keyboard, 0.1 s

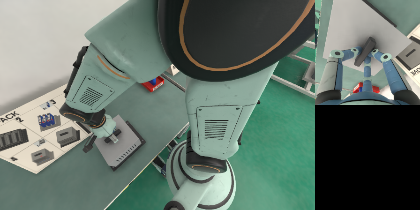R -216 503 156, -2 100 -1, -70 -1 71, 7, tips 0 -23 145, 4 3 146, -6 3 145. Base. Camera 650, 0 84 54, 100 0 0

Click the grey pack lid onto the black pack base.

> a1 r5 x6 thumb 0 -8 3 index 10 6 6 middle -10 5 5
